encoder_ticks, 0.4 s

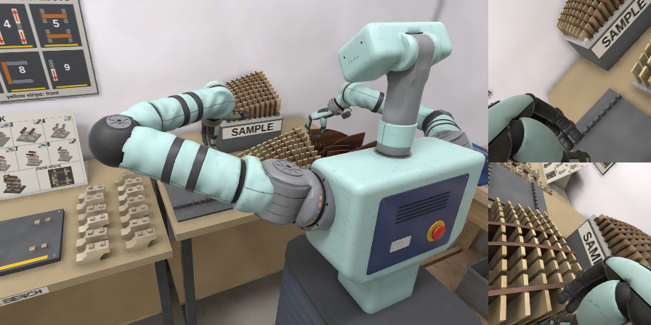R joints 63 68 -42 106 103 -74 26, 532 -195 152, 2 2 -100, 71 70 3, 13, tips 13 27 105, 18 52 106, 3 52 106. L joints 97 90 -74 131 98 -84 93, 461 241 221, 1 0 -100, -100 0 -1, 12, tips 13 -27 105, 18 -51 105, 3 -52 105. Torso joints 232. Base. Camera -317 493 658, 77 -36 -52, -40 -91 4
2762,2817,1575,3259,3223,1201,2344,13,13,27,105,18,52,106,3,52,106,3154,3072,1210,3534,3166,1091,3107,12,13,-27,105,18,-51,105,3,-52,105,232,0,0,2048

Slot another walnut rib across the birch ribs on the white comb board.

2714,2901,1583,3290,3140,1236,2481,12,13,27,105,18,51,106,3,52,106,3155,3071,1210,3534,3166,1091,3107,12,13,-27,105,18,-51,105,3,-52,105,231,0,0,2048
